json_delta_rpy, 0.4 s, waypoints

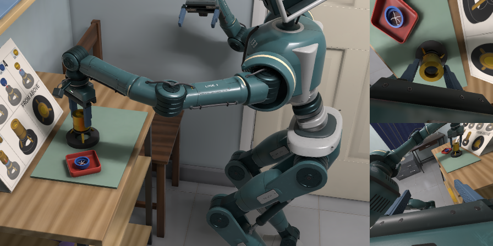R 362 -96 223, -8 92 -38, 99 4 -11, 110. L 570 416 89, 0 0 -100, 89 -46 0, 60. Base. Camera -174 1726 1090, 25 -79 -56, -95 -31 2

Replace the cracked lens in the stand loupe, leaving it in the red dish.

{"right": {"position": {"x": 0.0, "y": -0.1, "z": 0.1}}, "left": {"position": {"x": -0.1, "y": 0.1, "z": -0.1}, "rotation": {"roll": 0.0, "pitch": -0.1, "yaw": 24.2}, "grip": 0.19}, "base": {"forward": -0.1, "left": 0.0, "turn_left": 0.0}}
